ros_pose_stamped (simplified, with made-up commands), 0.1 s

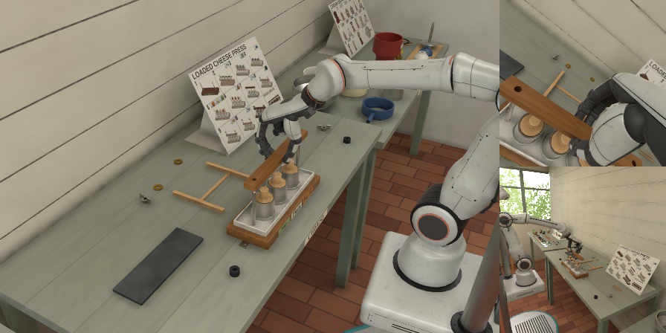R 500 -52 1023, 0 0 -100, 100 -9 0, 28, tips 21 43 176, 33 92 177, 9 92 177, -14 61 79, -31 59 72. Camera 95 1032 1772, 34 -75 -56, -91 -41 0
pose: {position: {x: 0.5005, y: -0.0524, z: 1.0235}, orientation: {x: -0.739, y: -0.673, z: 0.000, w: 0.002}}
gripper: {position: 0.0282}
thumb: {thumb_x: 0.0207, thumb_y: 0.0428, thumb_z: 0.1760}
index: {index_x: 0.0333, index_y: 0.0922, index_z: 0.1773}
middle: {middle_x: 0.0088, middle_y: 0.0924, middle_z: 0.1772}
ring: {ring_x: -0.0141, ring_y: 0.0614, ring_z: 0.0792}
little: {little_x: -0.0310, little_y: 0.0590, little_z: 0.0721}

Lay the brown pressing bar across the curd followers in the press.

pose: {position: {x: 0.5009, y: -0.0520, z: 1.0180}, orientation: {x: -0.739, y: -0.673, z: 0.000, w: 0.003}}
gripper: {position: 0.0135}
thumb: {thumb_x: 0.0223, thumb_y: 0.0670, thumb_z: 0.1689}
index: {index_x: 0.0318, index_y: 0.0806, index_z: 0.1738}
middle: {middle_x: 0.0082, middle_y: 0.0803, middle_z: 0.1726}
ring: {ring_x: -0.0143, ring_y: 0.0619, ring_z: 0.0787}
little: {little_x: -0.0304, little_y: 0.0589, little_z: 0.0722}
